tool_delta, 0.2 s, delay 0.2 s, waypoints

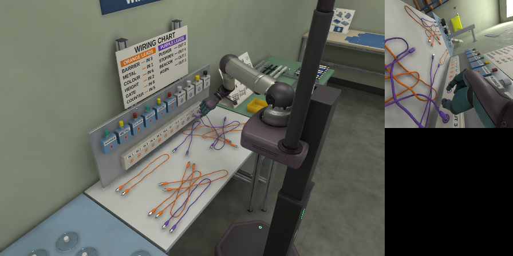R 63 939 1466, -56 83 5, -46 -26 -85, 11, tips 15 28 124, 15 66 126, 7 43 73, -10 40 66, -21 39 60. Base. Camera 1055, 0 58 82, 100 0 0

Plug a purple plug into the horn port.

R566556478472512434499t500500500i500500500m500500500r500501499l500500499 B500500500
